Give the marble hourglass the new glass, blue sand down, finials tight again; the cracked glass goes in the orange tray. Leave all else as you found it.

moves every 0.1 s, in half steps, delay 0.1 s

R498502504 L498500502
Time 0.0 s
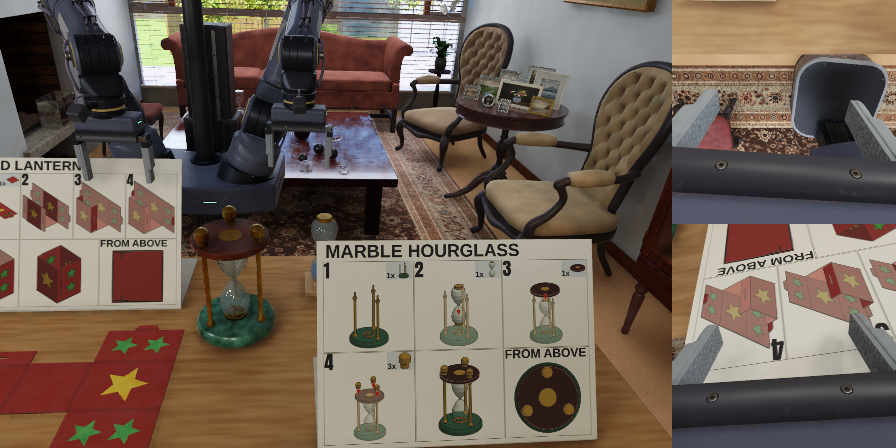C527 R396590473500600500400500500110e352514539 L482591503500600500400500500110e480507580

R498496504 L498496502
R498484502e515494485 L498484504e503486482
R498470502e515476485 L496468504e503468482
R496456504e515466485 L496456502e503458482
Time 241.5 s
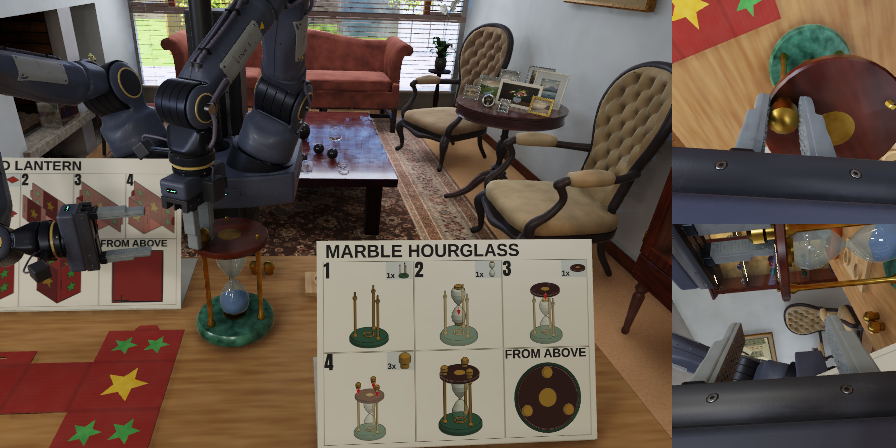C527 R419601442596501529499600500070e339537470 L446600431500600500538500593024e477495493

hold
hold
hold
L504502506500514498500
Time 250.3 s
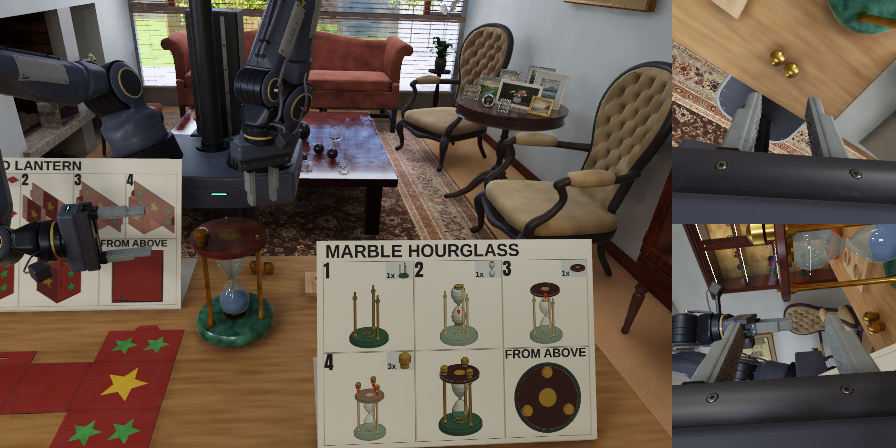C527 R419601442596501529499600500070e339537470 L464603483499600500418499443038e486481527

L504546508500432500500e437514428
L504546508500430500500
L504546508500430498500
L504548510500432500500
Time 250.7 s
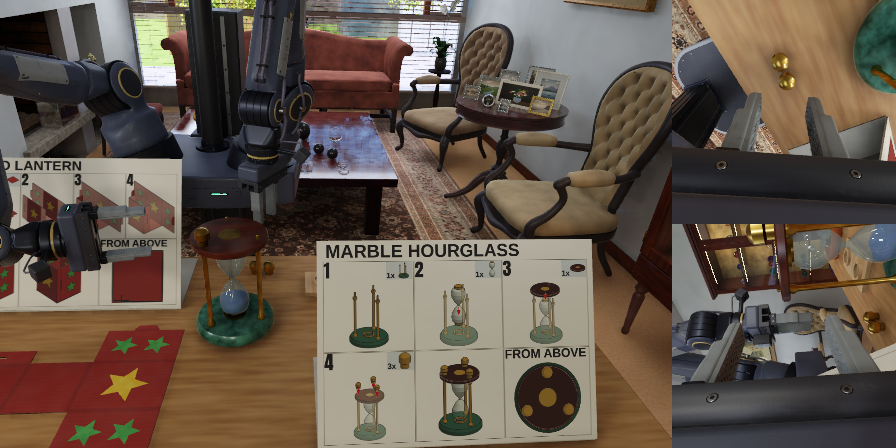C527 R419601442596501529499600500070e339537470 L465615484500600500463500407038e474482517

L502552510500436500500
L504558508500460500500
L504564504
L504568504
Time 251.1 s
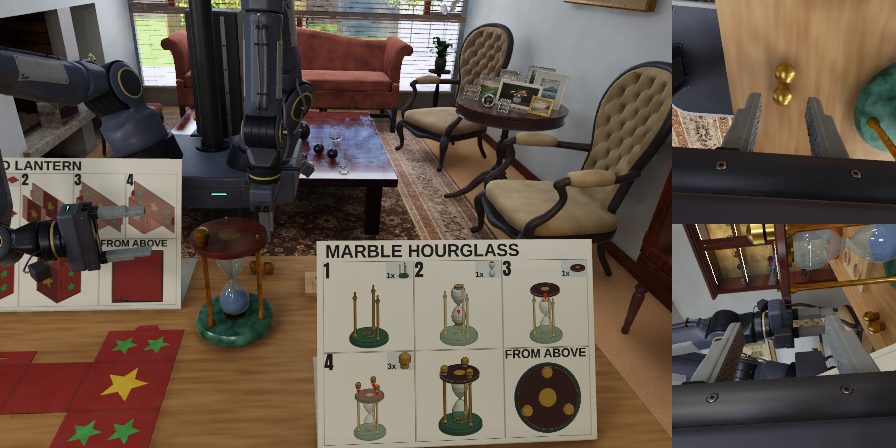C527 R419601442596501529499600500070e339537470 L466627486500600500500500400038e466489503

L502566504
L500564506
L498558504
L498538502
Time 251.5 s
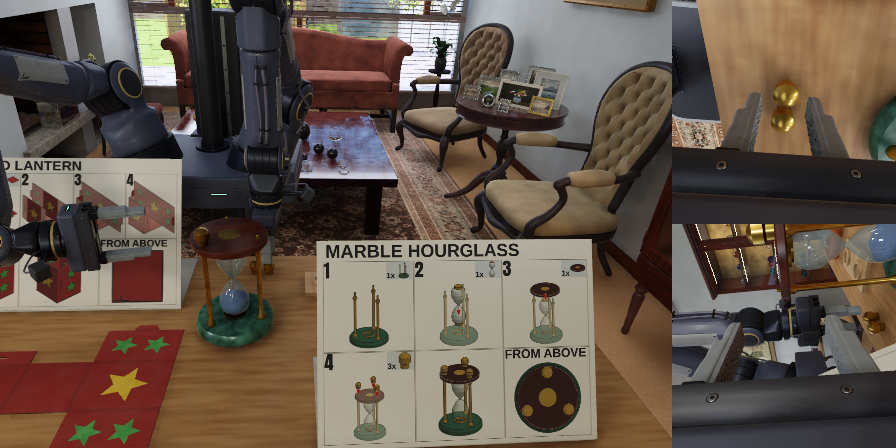C527 R419601442596501529499600500070e339537470 L466640486500600500500500400038e466501486

L500514502
L500502504498500500500
hold
hold
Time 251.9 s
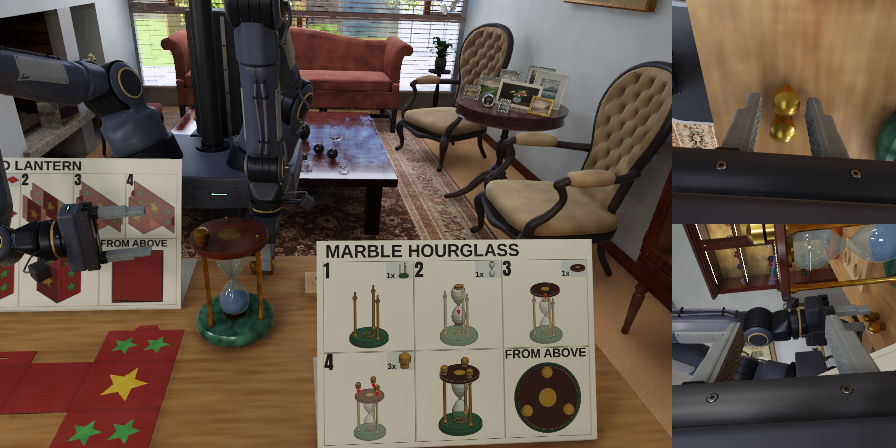C527 R419601442596501529499600500070e339537470 L466643486500600500500500400038e465507481

L502502502
hold
L502506502
L500512500
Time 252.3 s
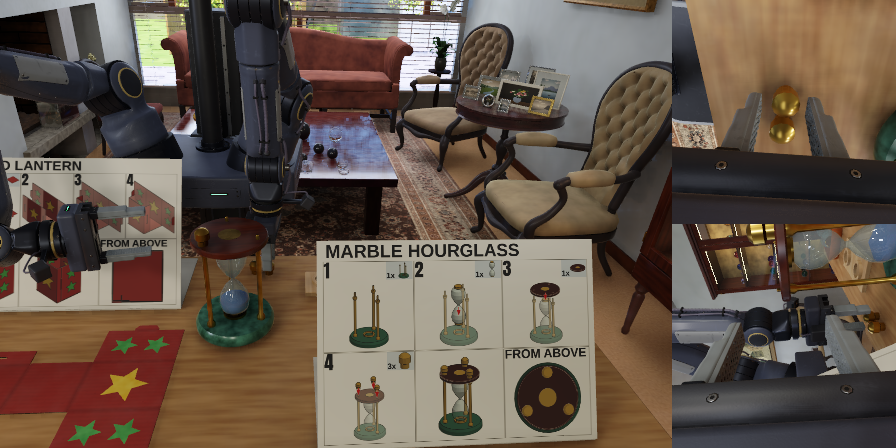C527 R419601442596501529499600500070e339537470 L466643486500600500500500400038e465507481

L500518500
L502520500
L502520500
L502518500
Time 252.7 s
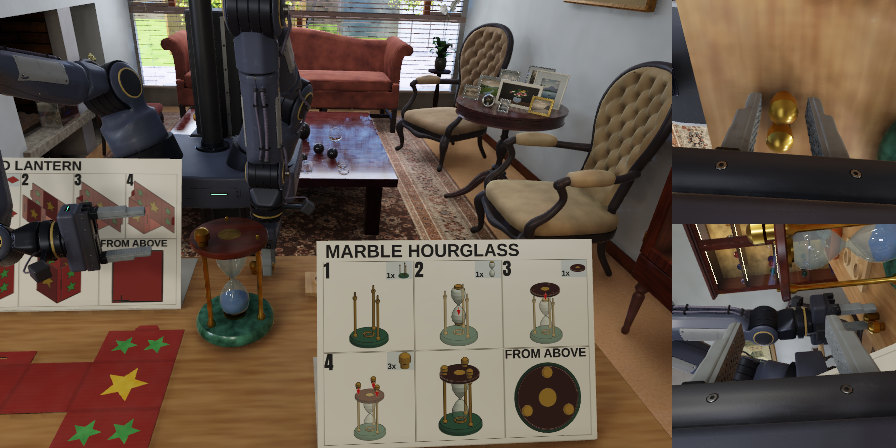C527 R419601442596501529499600500070e339537470 L466647485500600500500500400038e466510478

L502514502
L500508502
L500504502
hold
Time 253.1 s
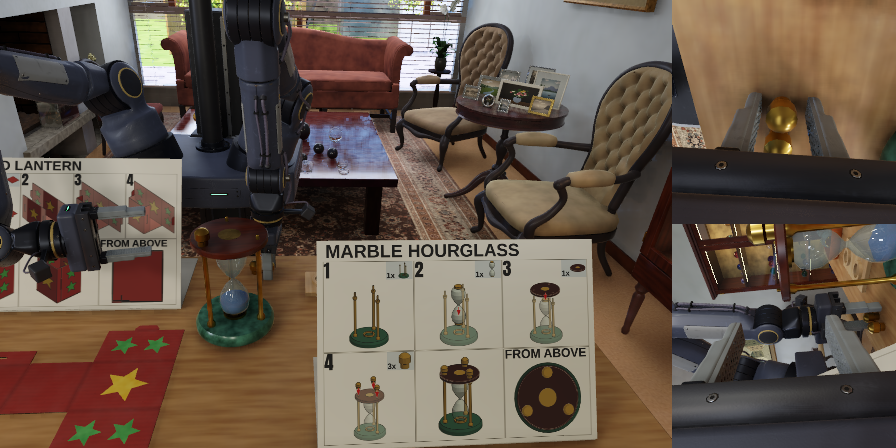C527 R419601442596501529499600500070e339537470 L466649485500600500500500400038e466512476

hold
hold
hold
L500504502
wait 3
L500502506
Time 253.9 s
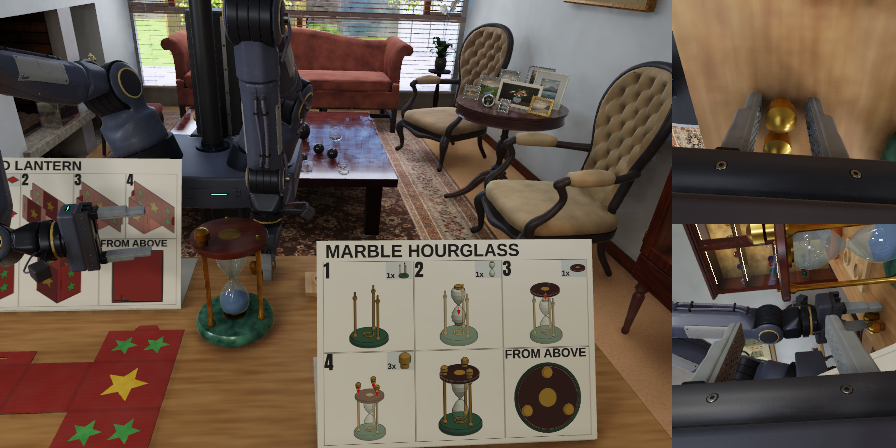C527 R419601442596501529499600500070e339537470 L466649485500600500500500400038e466513476

L500502508500500500462
hold
hold
hold
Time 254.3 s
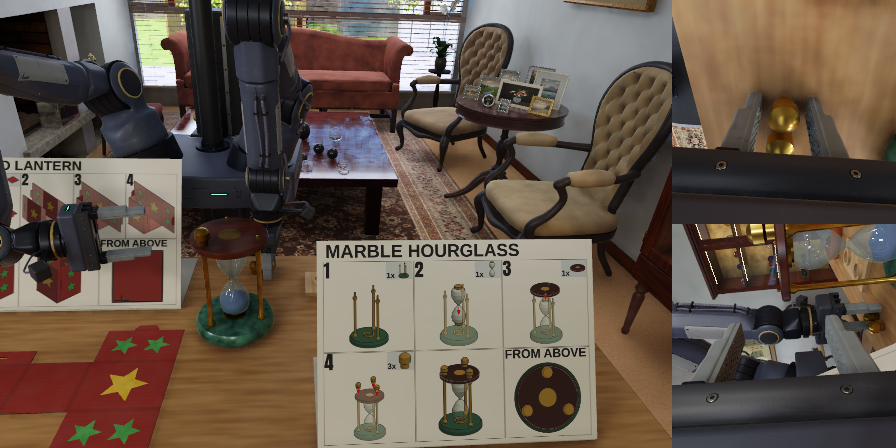C527 R419601442596501529499600500070e339537470 L466649485500600500500500400032e466513476

hold
hold
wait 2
L500484504
L500464504
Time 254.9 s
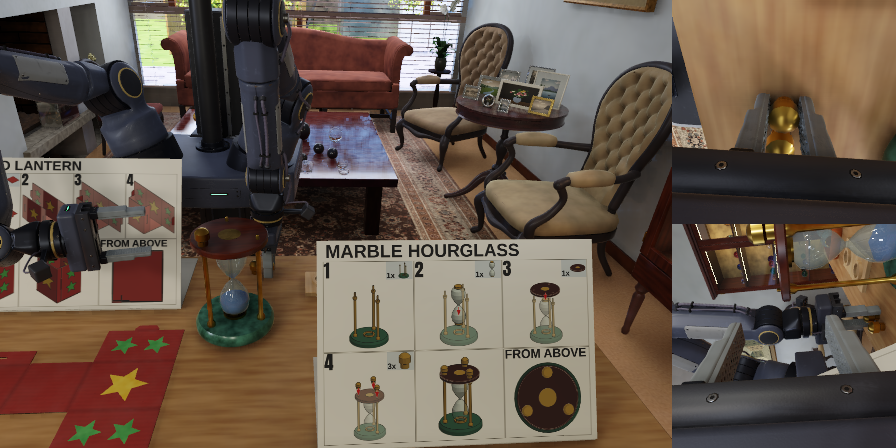C527 R419601442596501529499600500070e339537470 L466649485500600500500500400024e466513476

L500452502
L500446500
L500438502
L500434504
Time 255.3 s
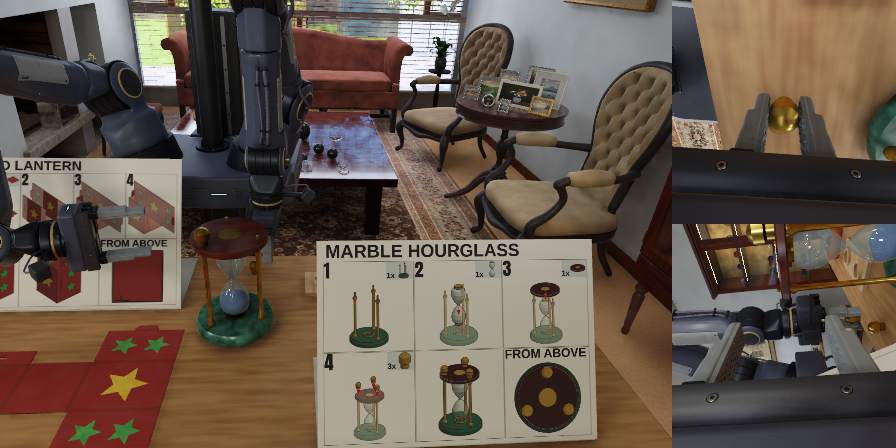C527 R419601442596500529499600500070e339537470 L466637485500600500500500400024e466502485

L500426504
L502424502e513446581
L502422500
L504426498
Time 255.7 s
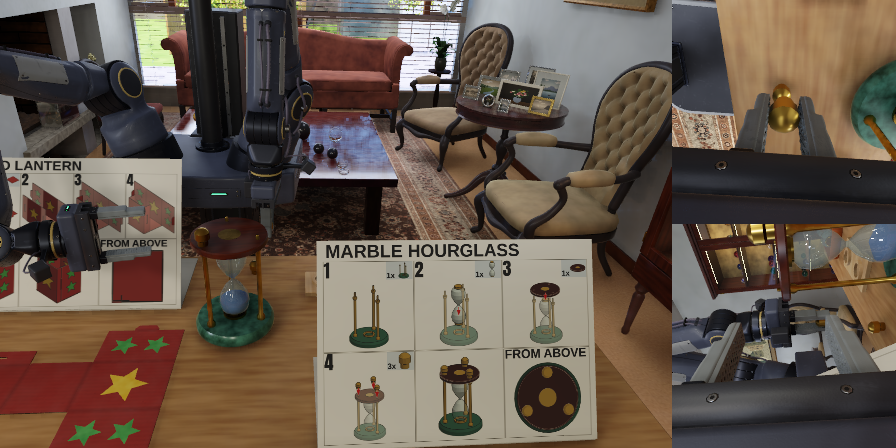C527 R419601442596500529499600500070e339537470 L466621485500600500500500400024e468487505

L502424496
L504426494500498500500
L502432492500484498500
L502434490500472498500
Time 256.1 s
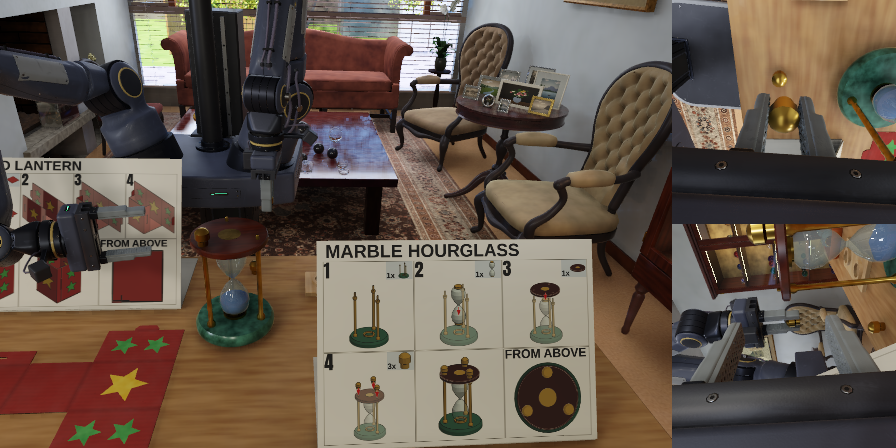C527 R419601442596500529499600500070e339537470 L467605484499600500502500400024e475480525

L500438488500466498500
L502442486500464500500
L503448482500464500500
L503456478498464498500
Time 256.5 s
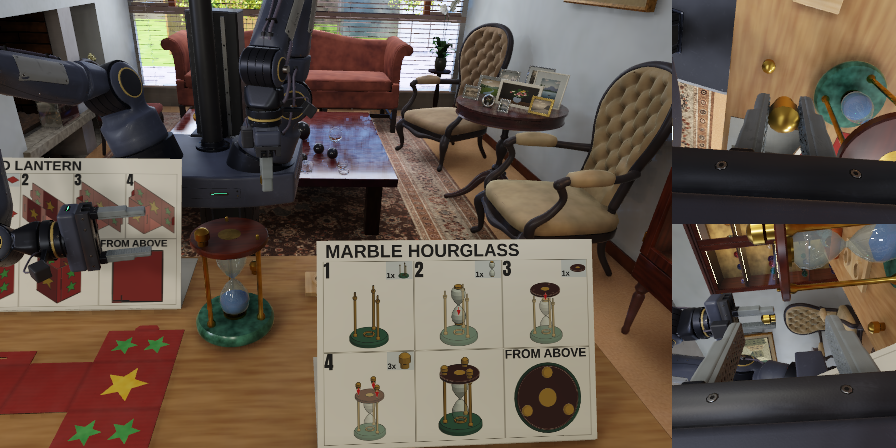C527 R419601442596501529499600500070e339537470 L467593480499600500527500404024e482479537

L501466472498462498500
L501480468500462500500
L501492464500462500500
L501500460498462500500
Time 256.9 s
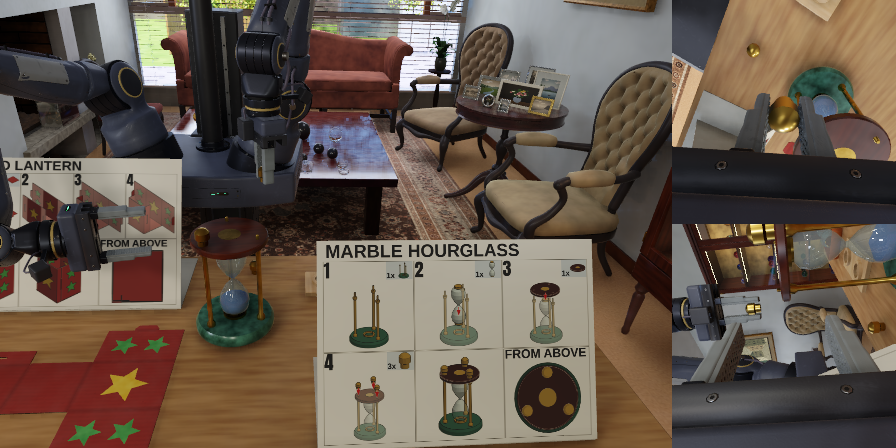C527 R419601442596501529499600500070e339537470 L467587472500600500553500415024e480478537

L501502460498462500500
L503500460498462500500
L501498460498464500500
L501498458500462500500
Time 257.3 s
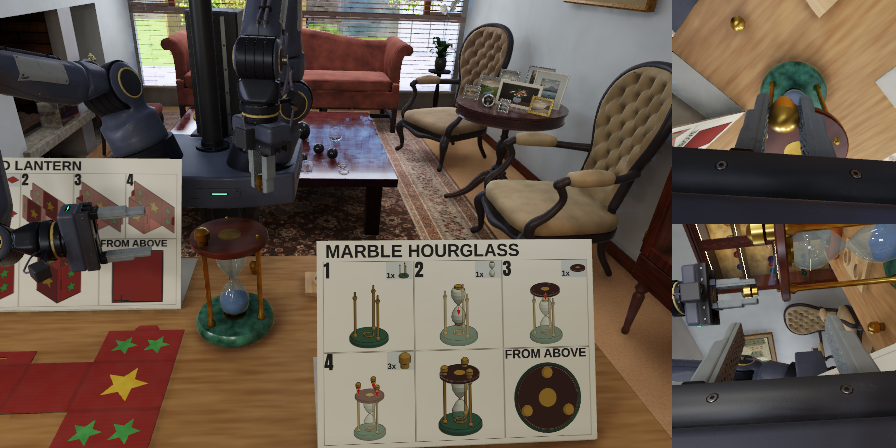C527 R419601442596501529499600500070e339537470 L467588463500600500574500433024e470479529

L501498458500462500500
L503498460498462498500
L503498458498462498500
L503500458500462500500
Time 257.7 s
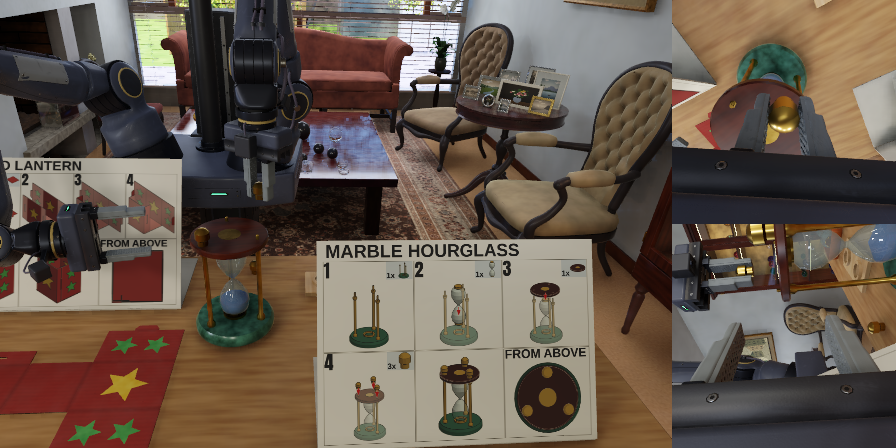C527 R419601442596501529499600500070e339537470 L468587453501600500590499457024e462481521

L504500456500462500500
L503498458498462500500
L501500466498462500500
L501506472498462500500e460540439
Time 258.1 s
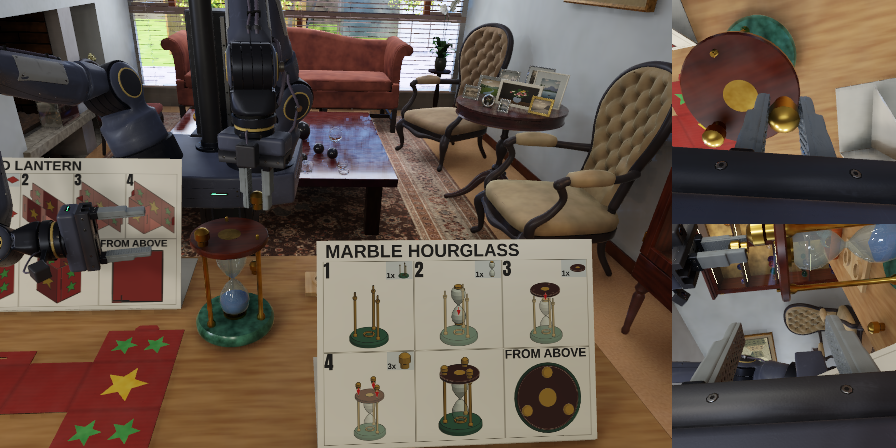C527 R419601442596501529499600500070e339537470 L468587443500600500599500484024e455485512

L503510480500464500500e450544442
L500512488500466500500e448544446
L500508496498478498500
hold
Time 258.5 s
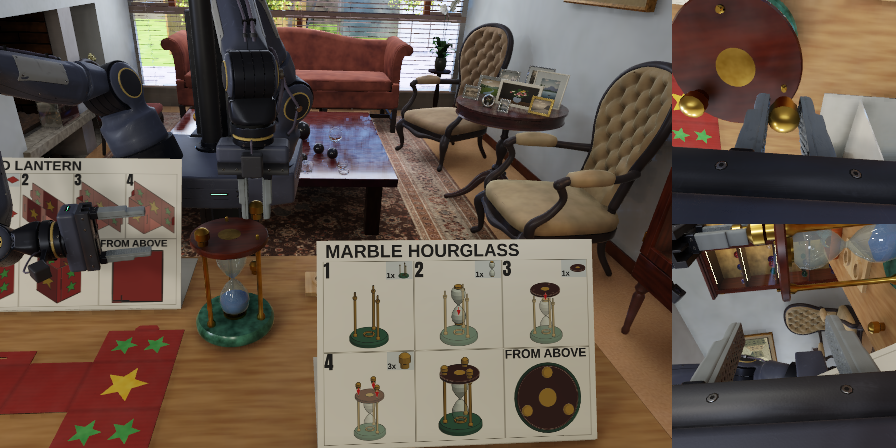C527 R419601442596501529499600500070e339537470 L468589438500600500600500508024e446490506

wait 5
L502498504
hold
hold
hold
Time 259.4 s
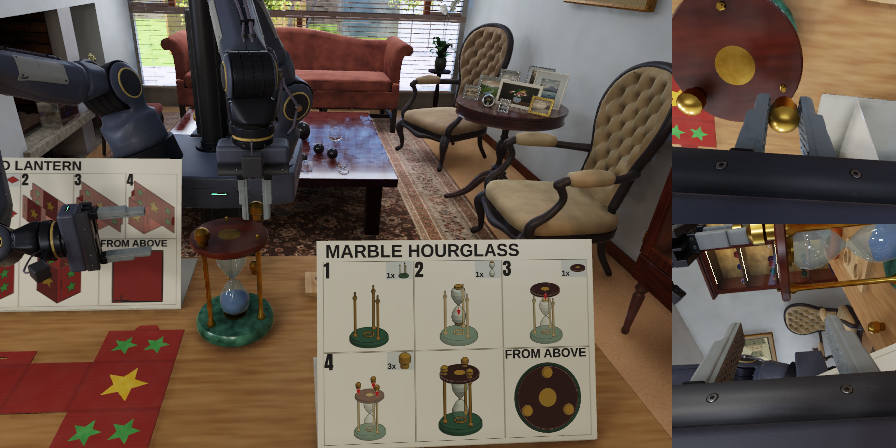C527 R419601442596501529499600500070e339537470 L468590438501600500599499512024e445490506

L500508504
L500518502e484532457
L502524502
L500522502e482534455
L500516504
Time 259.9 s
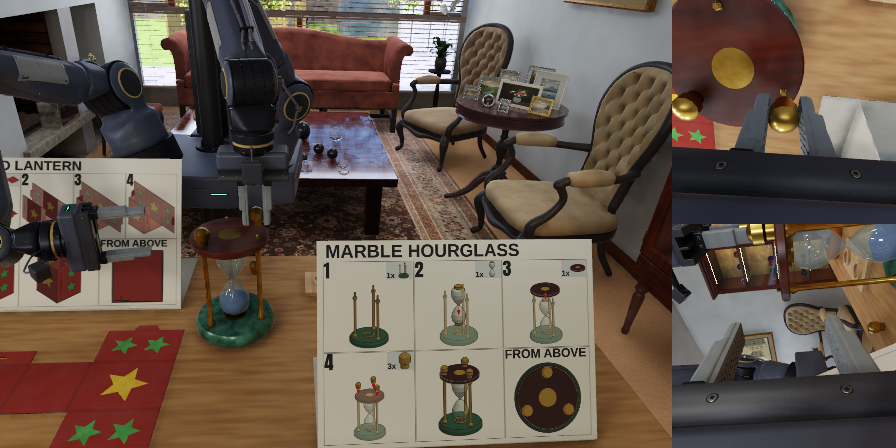C527 R419601442596501529499600500070e339537470 L468593438501600500599499512024e443492504

L500510504
L502508502
L502508502
hold
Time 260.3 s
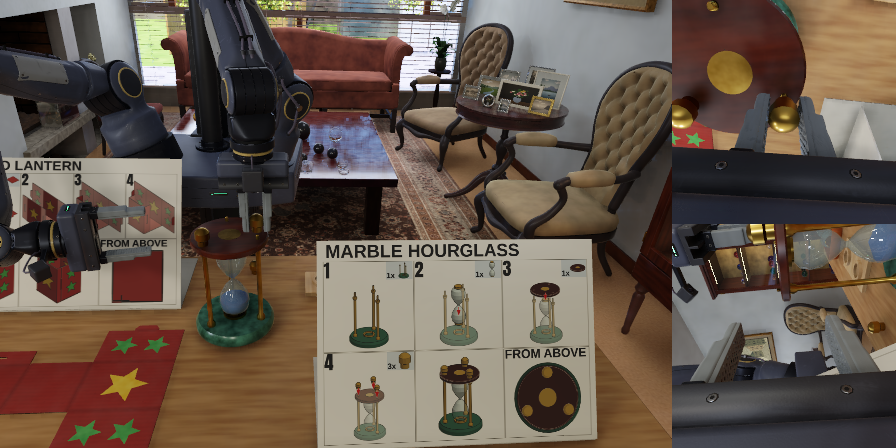C527 R419601442596501529499600500070e339537470 L468596438501600500599499512024e442494503

L500502504
hold
hold
L502502504
L502504504
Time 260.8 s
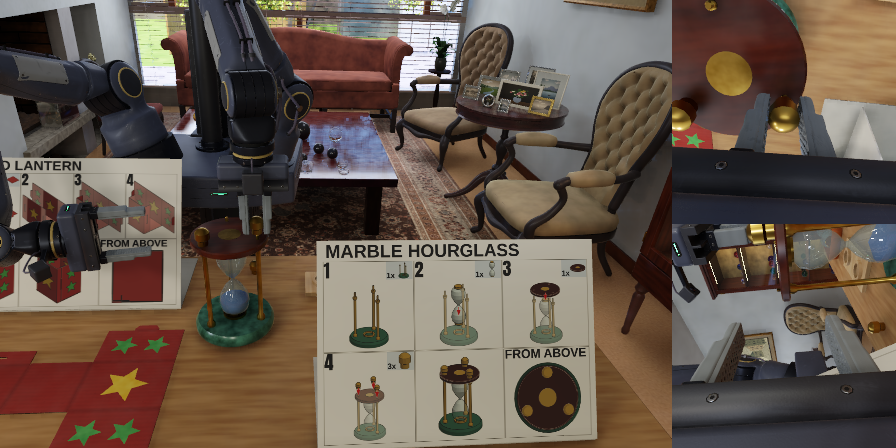C527 R419601442596501529499600500070e339537470 L468597438501600500599499512024e442494502

L502504504
L502504504
L502504504
hold
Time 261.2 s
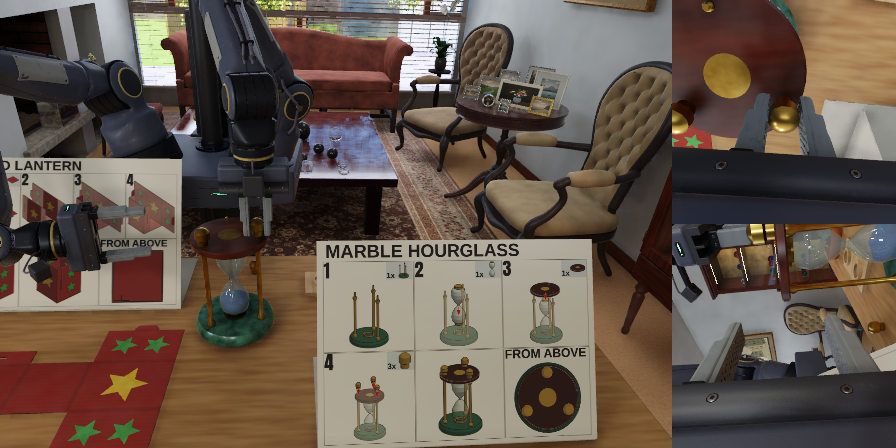C527 R419601442596501529499600500070e339537470 L468598438501600500599499512024e442494502

L500502504
L500504504
L500504504
hold
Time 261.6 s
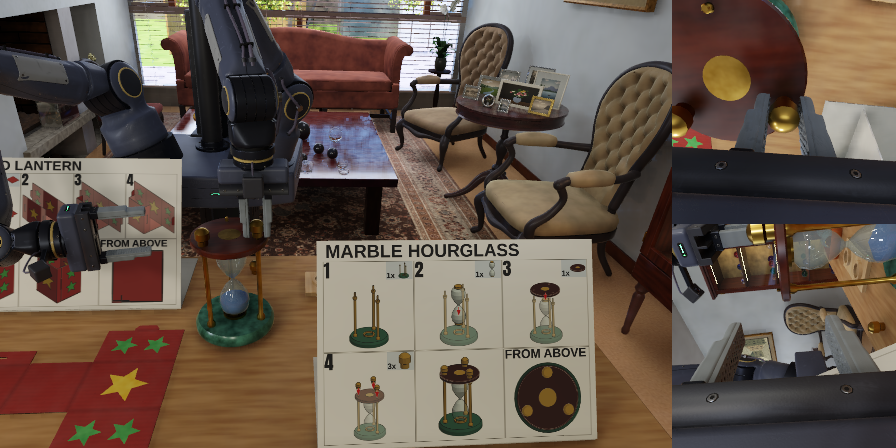C527 R419601442596501529499600500070e339537470 L468598438501600500599499512024e442494502

L500502504
hold
hold
hold
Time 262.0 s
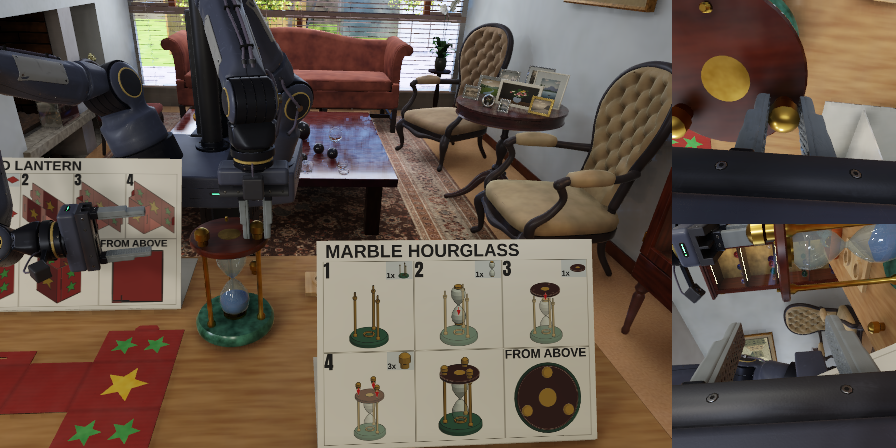C527 R419601442596501529499600500070e339537470 L468599438501600500599499512024e442495502

L500500504500500500500
L500502504
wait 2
L500502504500514500500
L500504504500532500500
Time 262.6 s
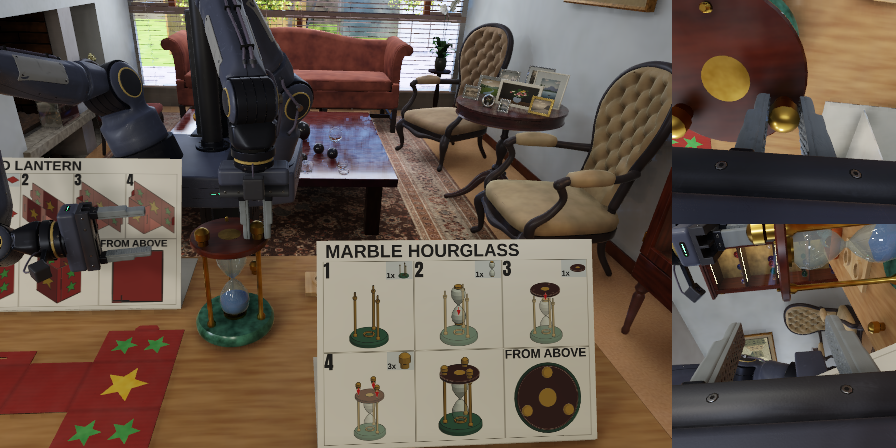C527 R419601442596501529499600500070e339537470 L468599438501600500599499512024e442495501

L500504504500550500500
L500504504500562500500
L500504504500568500500
L500504504500568500500
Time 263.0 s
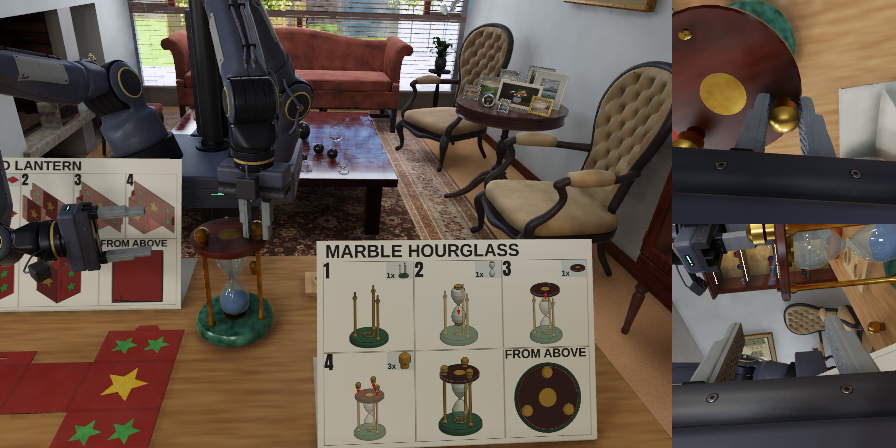C527 R419601442596501529499600500070e339537470 L468599438501600500598499478024e446493502

L500504504500572500500
L500504504500570500500
L500504504500570500500
L500504504500570500500
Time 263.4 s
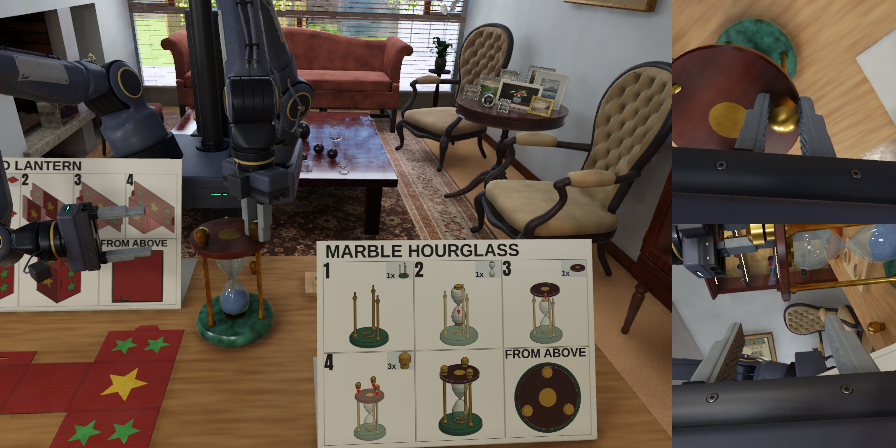C527 R419601442596501529499600500070e339537470 L469599438501600499574499433024e453491502

L500504504500572500500
L500504504500572500500
L500504504500570500500
L500502504500570500500
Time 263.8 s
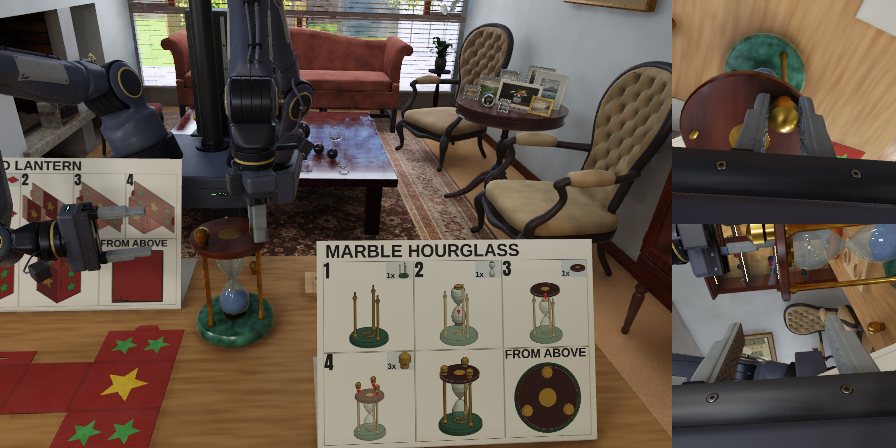C527 R419601442596501529499600500070e339537470 L469599438500600499531499405024e460489502

L500502504500570500500
L500502506500570500500
L500502506500570500500
L500502506500570500500
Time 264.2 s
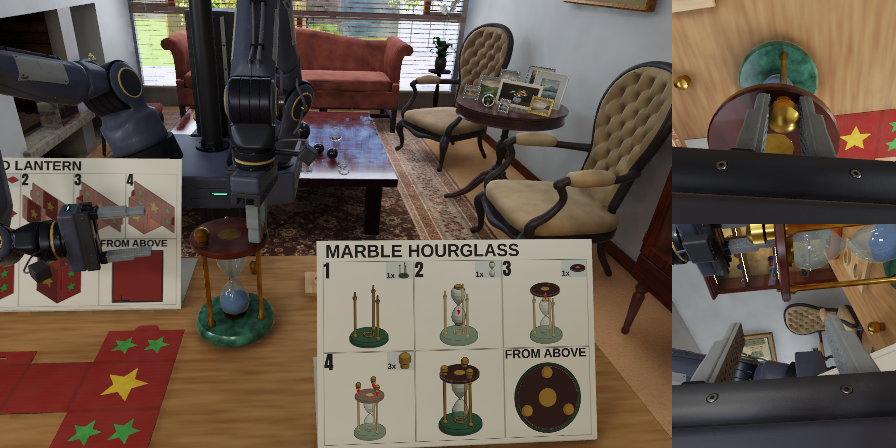C527 R419601442596501529499600500070e339537470 L469599438500600499480499402024e466489502

L500502506500570500500
L500502508500570500500
L500502508500568500500
L500502508500570500500
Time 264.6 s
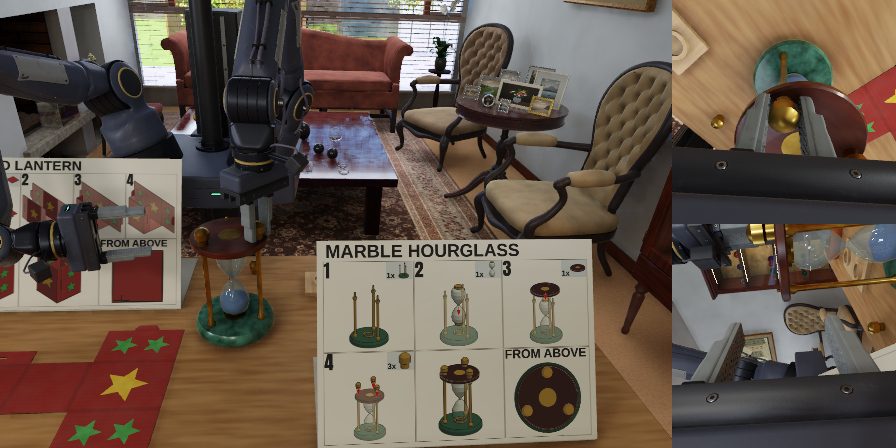C527 R419601442596501529499600500070e339537470 L469599438500600499434499425024e472489502

L500502506500570500500
L500502506502570500500
L500502508500570500500
L500502508500568500500
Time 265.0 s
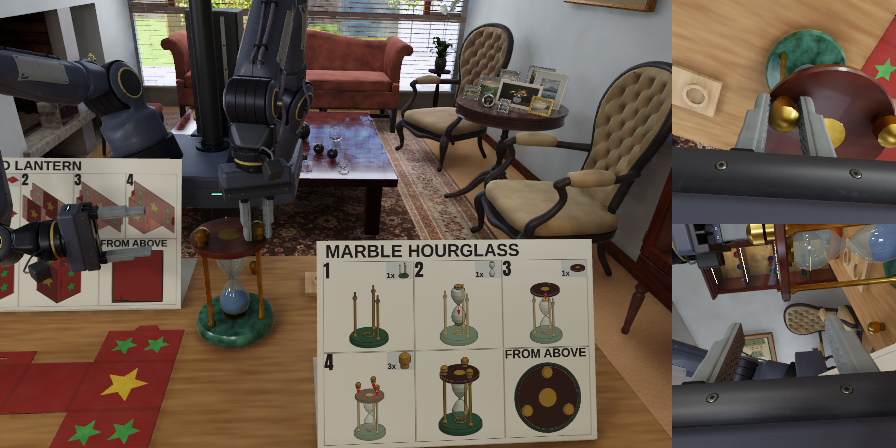C527 R419601442596501529499600500070e339537470 L469599438499600500405499468024e477489502

L500502508502570500500
L498502506500570500500
L498502506500570500500
L500502506500570500500
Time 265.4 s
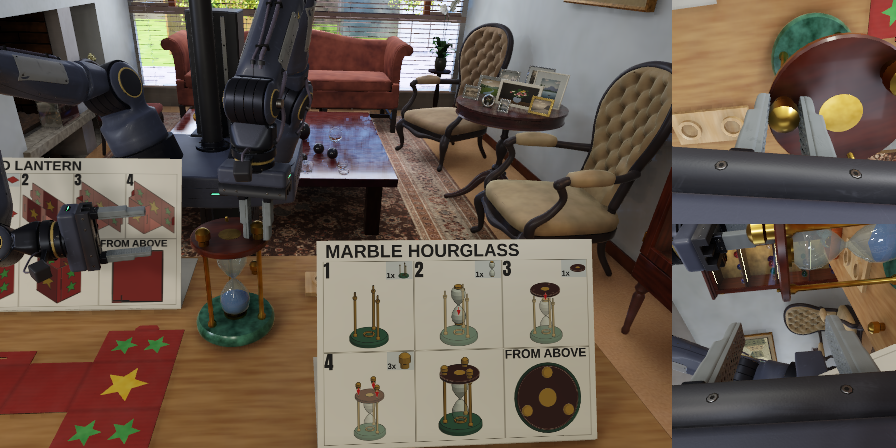C527 R419601442596501529499600500070e339537470 L469599438499600500402499518024e482490502

L500502506500568500500
L500500506500570498500
L500502506500570500500
L500502506500570500500
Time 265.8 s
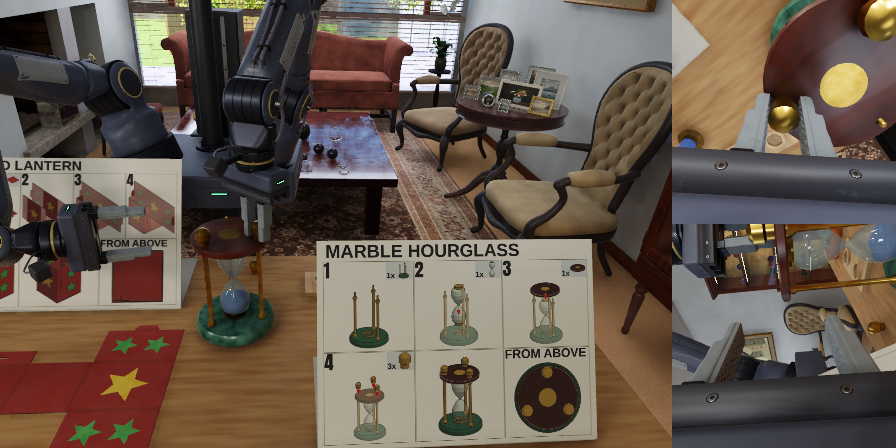C527 R419601442596501529499600500070e339537470 L469599438500600500423500564024e486491502

L500502506500570498500
L500502504500568500500
L500502504500570500500
L500502504500570500500
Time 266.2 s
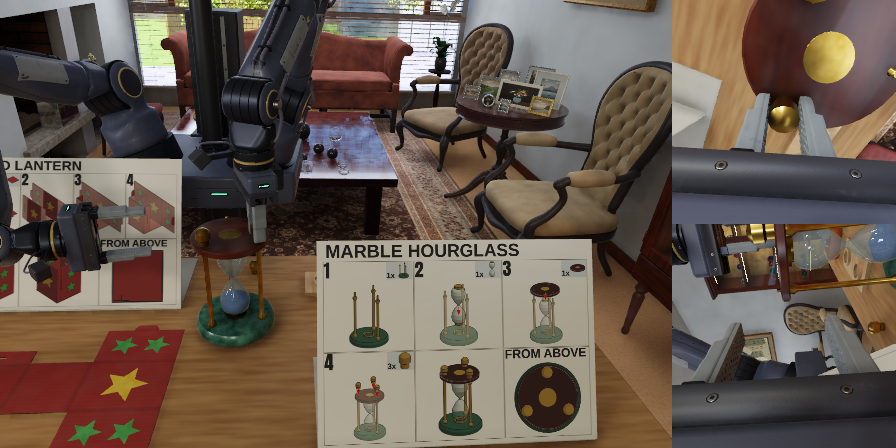C527 R419601442596501529499600500070e339537470 L469599438500600500466500594024e490492502

L500502504500570500500
L500502504500568500500
L500502504500568500500
L502502504500568500500
